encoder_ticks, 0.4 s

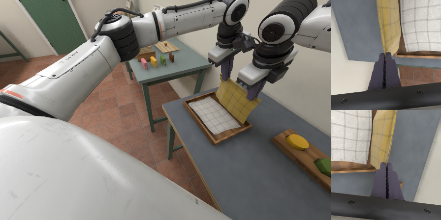R joints 106 15 -97 82 81 -96 12, 568 -99 158, 34 -26 -91, 72 -55 42, 2. L joints 98 12 -86 60 89 -74 -78, 652 10 159, 34 -26 -90, -72 55 -43, 2. Torso joints 330. Base. Camera 138 37 445, 56 31 -76, 48 -88 0
3256,2213,950,2979,2974,959,2189,2,3159,2184,1070,2735,3055,1207,1162,2,330,0,0,2048

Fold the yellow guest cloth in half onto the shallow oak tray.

3246,2199,936,3031,2949,955,2257,0,3135,2264,1064,2871,3018,1256,1225,0,330,0,0,2048
